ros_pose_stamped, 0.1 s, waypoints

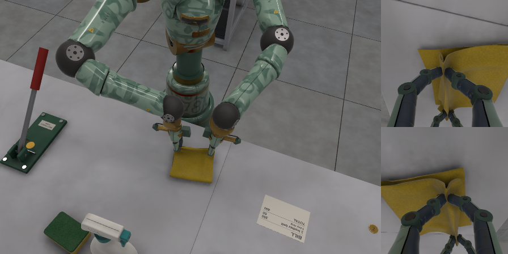R 346 -182 38, 9 11 -99, -80 60 0, 0, tips 0 -3 97, 0 8 97. L 389 -104 37, -9 -11 -99, 80 -60 0, 0, tips 0 5 96, 0 -6 97. Camera 804 -387 825, -53 27 -81, 40 91 4
right_pose: {position: {x: 0.3460, y: -0.1823, z: 0.0378}, orientation: {x: -0.443, y: 0.893, z: 0.032, w: 0.064}}
right_gripper: {position: 0.0000}
right_thumb: {thumb_x: 0.0000, thumb_y: -0.0026, thumb_z: 0.0972}
right_index: {index_x: 0.0000, index_y: 0.0077, index_z: 0.0969}
left_pose: {position: {x: 0.3886, y: -0.1041, z: 0.0371}, orientation: {x: 0.893, y: 0.444, z: -0.063, w: 0.030}}
left_gripper: {position: 0.0000}
left_thumb: {thumb_x: 0.0000, thumb_y: 0.0048, thumb_z: 0.0961}
left_index: {index_x: 0.0000, index_y: -0.0059, index_z: 0.0968}

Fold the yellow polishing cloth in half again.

right_pose: {position: {x: 0.3472, y: -0.1847, z: 0.0301}, orientation: {x: -0.443, y: 0.894, z: 0.032, w: 0.064}}
right_thumb: {thumb_x: 0.0000, thumb_y: 0.0202, thumb_z: 0.0813}
right_index: {index_x: 0.0000, index_y: -0.0223, index_z: 0.0752}
left_pose: {position: {x: 0.3852, y: -0.1018, z: 0.0297}, orientation: {x: 0.894, y: 0.444, z: -0.059, w: 0.035}}
left_thumb: {thumb_x: 0.0000, thumb_y: -0.0155, thumb_z: 0.0826}
left_index: {index_x: 0.0000, index_y: 0.0227, index_z: 0.0750}
